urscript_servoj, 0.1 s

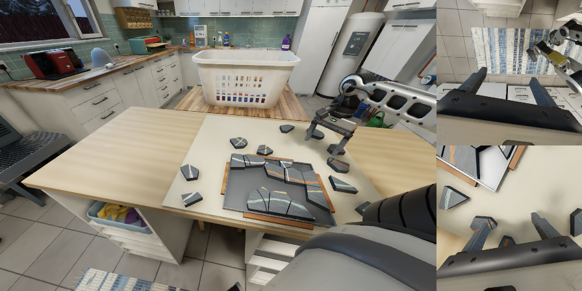R joints 104 102 -102 92 -90 94 -103, 288 -573 71, -1 6 -100, 100 7 -1, 90. L joints 123 91 -113 133 -84 97 -8, 289 341 115, 1 -1 -100, -77 -64 0, 92. Torso joints 429. Base. Head -29 40. Camera 114 -42 411, 67 -37 -64, -49 -87 0
servoj([1.8213, 1.7805, -1.7748, 1.6123, -1.5672, 1.6323, -1.8001]) # right
rq_move(46) # right
servoj([2.1455, 1.5948, -1.9694, 2.3239, -1.4590, 1.6969, -0.1371]) # left
rq_move(42) # left
set_torso([0.429])
set_base([0.000, 0.000, 0.0000])
set_head([-0.5119, 0.6989])

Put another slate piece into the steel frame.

servoj([1.7825, 1.6226, -1.7840, 1.2949, -1.5563, 1.5718, -1.7300]) # right
servoj([2.1453, 1.5939, -1.9698, 2.3231, -1.4590, 1.6969, -0.1371]) # left
set_base([0.000, 0.000, -0.0003])
